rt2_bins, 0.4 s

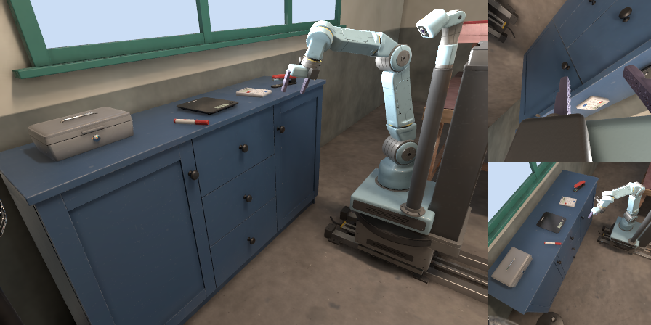R 354 357 757, 32 9 -94, 45 86 23, 72. Base. Camera -209 1321 1001, 61 -66 -44, -76 -65 -8

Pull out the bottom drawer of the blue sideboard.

0 129 154 70 116 162 61 0 128 128 128
